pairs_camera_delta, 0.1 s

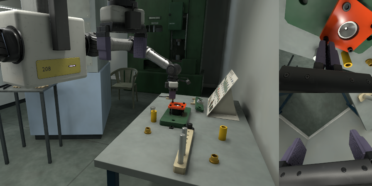R -40 -96 475, -1 97 26, 75 -16 64, 94. L 210 23 1245, -1 97 26, -6 26 -96, 5. Base. Camera 1288, 1 -97 -26

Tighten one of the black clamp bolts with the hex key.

R: position x=+0 y=+0 z=+0 | L: position x=+3 y=-6 z=-6 rotation rx=+0.0 ry=-3.1 rz=-0.8 grip=-5 | base forward=+0 left=+0 turn_left=+0.0
